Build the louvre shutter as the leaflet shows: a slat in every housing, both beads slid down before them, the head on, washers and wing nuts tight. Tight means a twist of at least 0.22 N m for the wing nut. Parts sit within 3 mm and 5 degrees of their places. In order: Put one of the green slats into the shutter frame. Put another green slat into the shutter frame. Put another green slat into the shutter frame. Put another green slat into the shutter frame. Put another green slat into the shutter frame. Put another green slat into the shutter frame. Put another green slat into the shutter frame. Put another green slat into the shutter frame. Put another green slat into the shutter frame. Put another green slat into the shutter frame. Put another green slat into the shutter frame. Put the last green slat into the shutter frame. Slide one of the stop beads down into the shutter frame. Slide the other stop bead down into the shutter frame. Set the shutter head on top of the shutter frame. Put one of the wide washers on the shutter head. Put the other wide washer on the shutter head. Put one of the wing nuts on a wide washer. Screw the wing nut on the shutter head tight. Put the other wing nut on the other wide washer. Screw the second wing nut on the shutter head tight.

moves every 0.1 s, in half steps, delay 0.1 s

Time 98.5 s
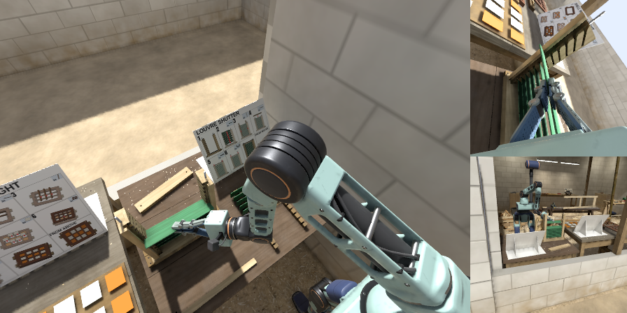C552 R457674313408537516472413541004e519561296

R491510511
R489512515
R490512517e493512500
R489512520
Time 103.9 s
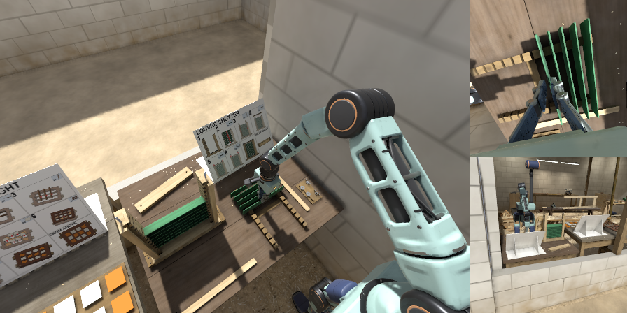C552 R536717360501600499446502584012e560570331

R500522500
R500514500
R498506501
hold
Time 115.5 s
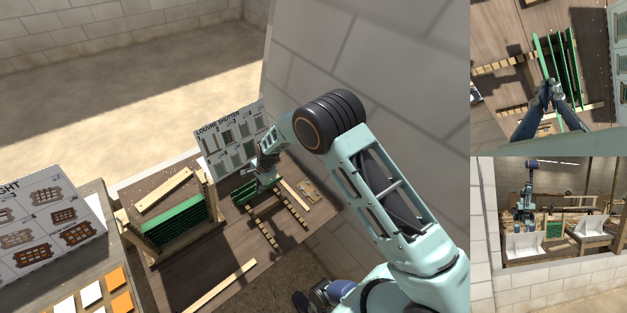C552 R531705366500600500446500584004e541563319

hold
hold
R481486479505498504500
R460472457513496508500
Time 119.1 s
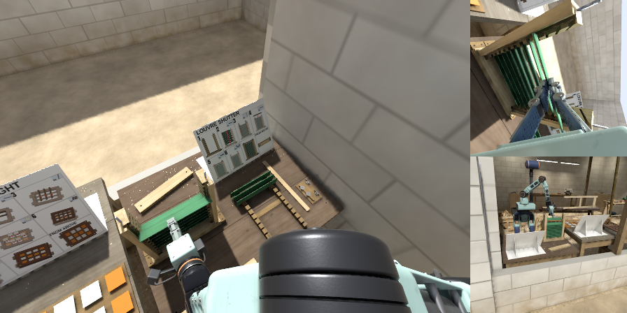C552 R455660310455550574473413542004e516543252

R484516523
R482520527
R482522530
R485520527
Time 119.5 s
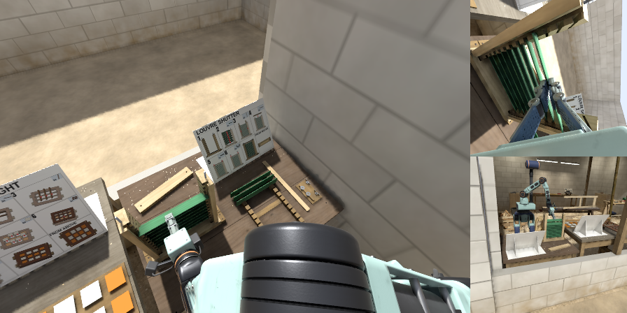C552 R451664315455550574473413541004e513547255

R487518524
R493512515
R499506506
hold
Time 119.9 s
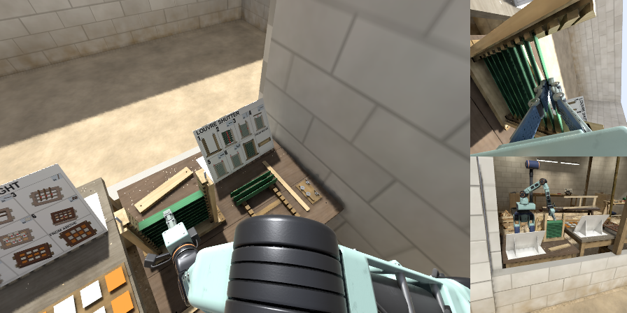C552 R449667319454550574473413541004e511551257

hold
R503502500499500498514
R503502500499500498506
hold
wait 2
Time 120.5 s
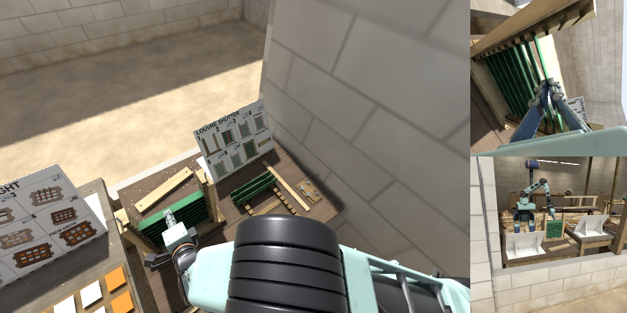C552 R449667319454550574472413542004e511550258

hold
R510490486
R528476463
R553480463494500495500
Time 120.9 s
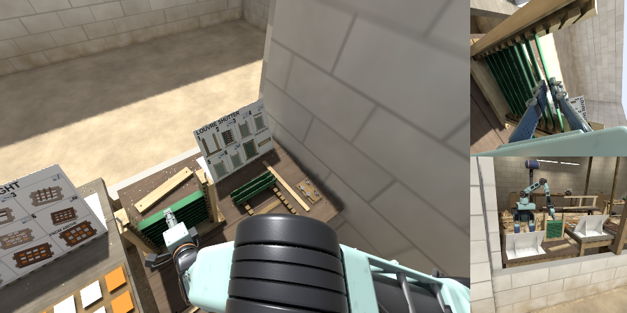C552 R451666317455550574472414542012e513548256

R575508489485498486500
R589534519481498479500
R591548532478498476500
R588552536477498477500e521486551
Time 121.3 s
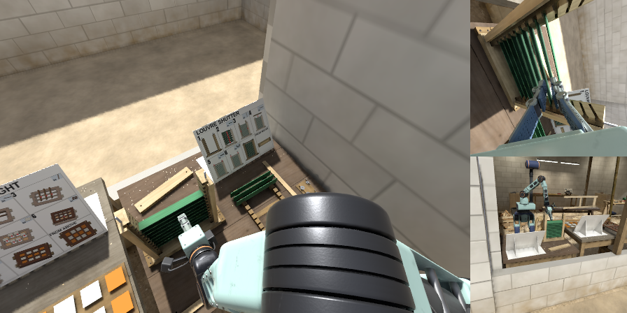C552 R465667315458560568465420549012e518542259

R588554539477498477500e520492557
R587554544475498478500e522496567
R583550549475498478500e525500575
R582550555475500478500e529504580
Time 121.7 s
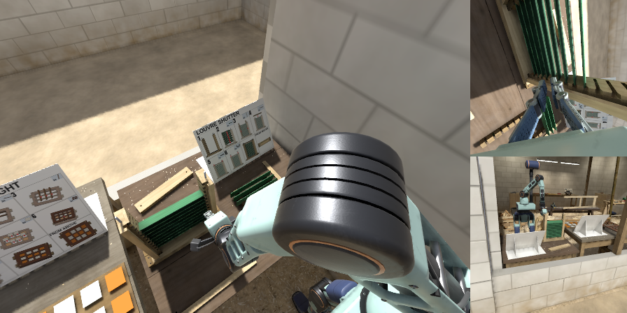C552 R484679323468577555452437561012e522540272

R574548558475500481500e530510582
R571546563473502482500
R569546571474502484500
R564544575475502486500
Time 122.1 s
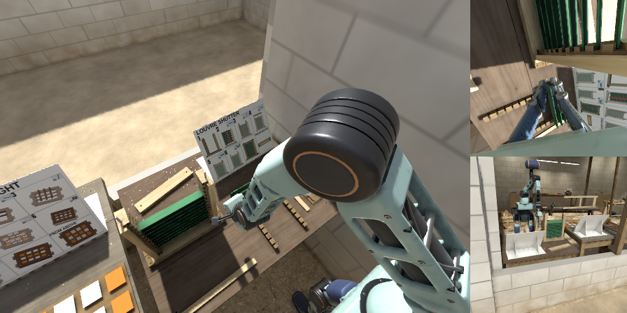C552 R501690335480590539445457571012e529542289

R560542575474504487500
R557542582474506487500
R554540582475504488500
R554540582476504487500
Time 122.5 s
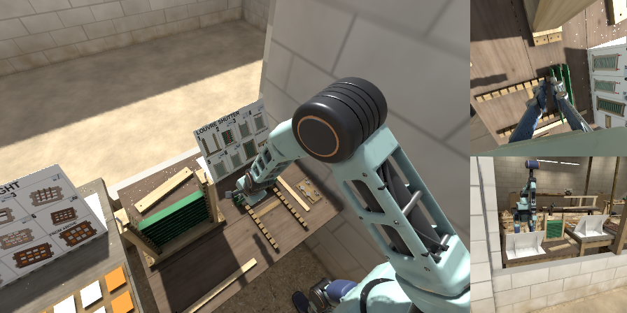C552 R515699352490597521443478579012e536550307

R555540583476506487500
R545542568479506490500
R531544544487504495500
R518534522495500496500
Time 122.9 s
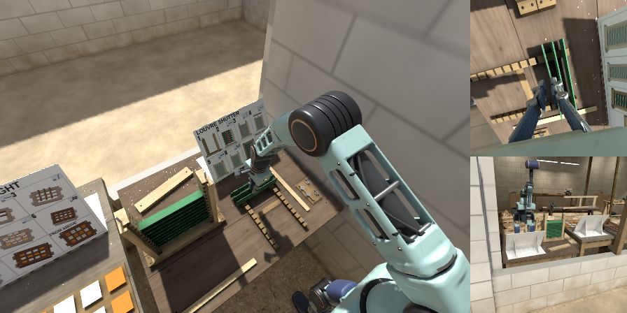C552 R526708368499600502445497584012e540565319

R506518508499500498500
hold
hold
hold
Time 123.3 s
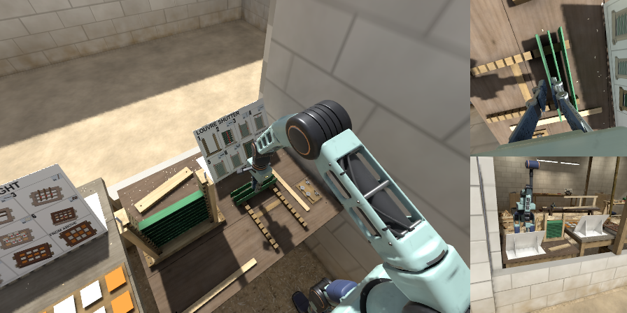C552 R528713371501600499446501584012e541572323

hold
R497514500
R497530500
R499536498
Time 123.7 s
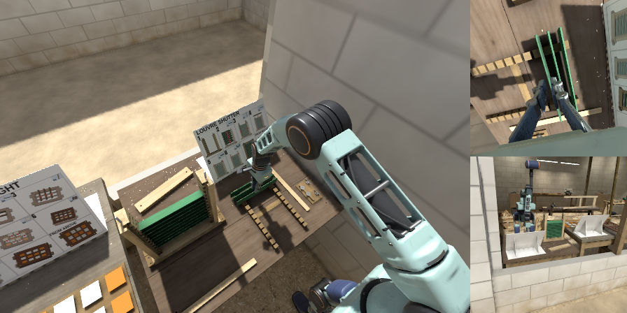C552 R528714371500600500446500584012e540572323

R500532500
R500522500
R500516500
hold
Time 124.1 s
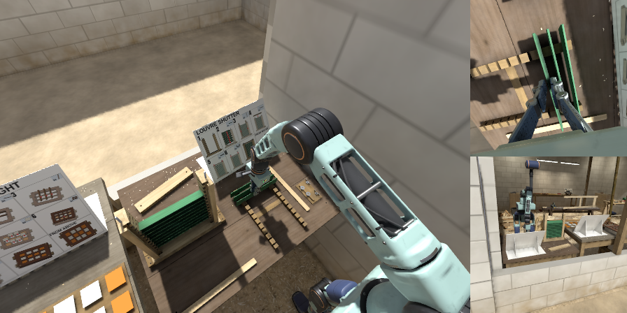C552 R528721371500600500446501584012e540578324

hold
R500500500500500500488
hold
hold
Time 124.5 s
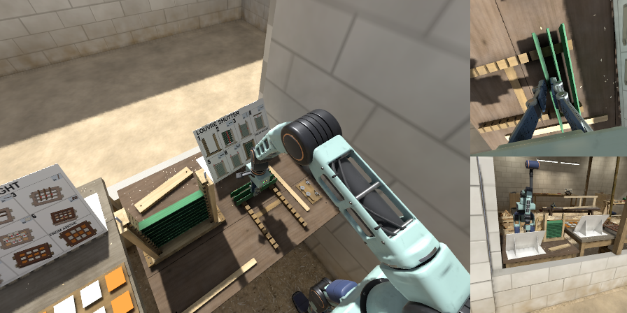C552 R528721371500600500446500584012e540579324

hold
R502494499
R502468499
R500438500
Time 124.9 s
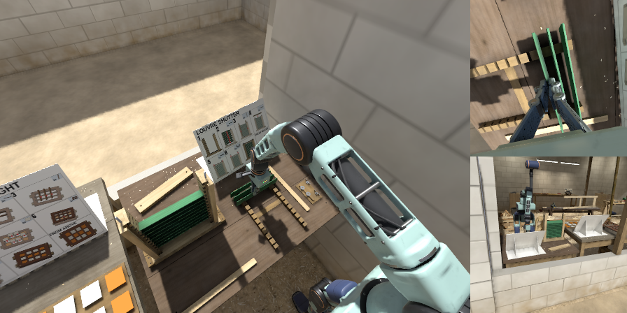C552 R528721371500600500446501584004e540578324

R500424500
R500430500
R500460500
R500486500
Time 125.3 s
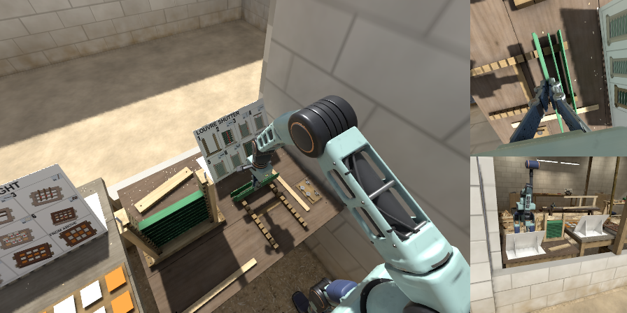C552 R528707371500600500446500584004e541567321

R501500502
hold
hold
hold
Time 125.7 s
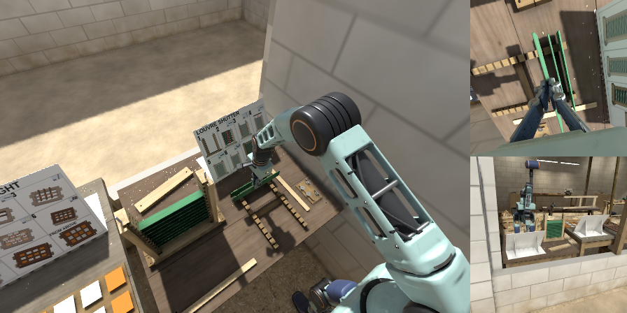C552 R528705371500600500446501584004e541565320

R485486474508496504500
R466470448513492508500
R455458429518490509500
R453458425520492511500
